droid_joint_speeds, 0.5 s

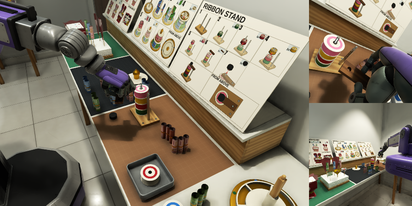R joints 41 83 37 16 -49 -28, 551 -357 154, 0 0 -100, 94 -33 0, 5, tips 18 29 104, 18 66 105, 7 32 73, -8 29 66, -17 31 58. Torso joints 715. Base. Camera 444 -988 616, 27 74 -61, 94 -35 0

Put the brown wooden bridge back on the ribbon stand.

[-0.14, 0.05, 0.136, 0.31, -0.26, -0.61, 1.00, 0.000, 0.000, 0.000, 0.000, 0.000, 0.000, 0.000, 0.000, 0.000, 0.000, 0.000, 0.000, 0.000, 0.000, 0.000, 0.000, 0.000, 0.000, 0.000]
